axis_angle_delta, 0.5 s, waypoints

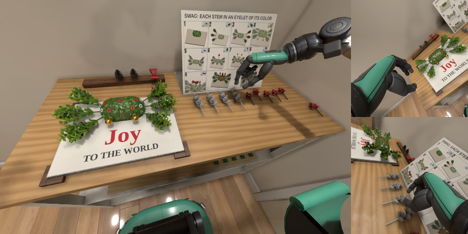R 500 -365 907, -3 26 -97, 65 74 18, 7, tips 15 31 124, 16 63 125, 6 43 74, -10 40 66, -21 39 59. L 325 235 1122, 9 -1 -100, -98 18 -9, 30, tips 15 -25 125, 24 -70 125, 7 -70 125, -10 -41 66, -22 -39 60. Base. Head -14 36. Camera 204 -21 1156, 59 -20 -79, -23 -97 7

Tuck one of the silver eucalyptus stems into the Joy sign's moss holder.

right position: -0.4 1.0 -2.1; rotation: -0.17 0.26 0.95 22.6; gripper: 1.0; thumb: 0.0 -0.2 0.1; index: 0.0 0.2 0.1; middle: 0.0 0.0 0.1; ring: 0.0 0.0 -0.1; little: 0.0 0.0 0.0
left position: 0.0 0.0 0.0; rotation: -0.40 -0.23 0.88 0.5; gripper: 3.0; thumb: 0.0 0.0 0.0; middle: 0.0 -0.1 0.0; ring: 0.0 0.0 0.0; little: 0.1 0.0 -0.1
base: 0.0 0.0 0.0
head: -0.1 0.0
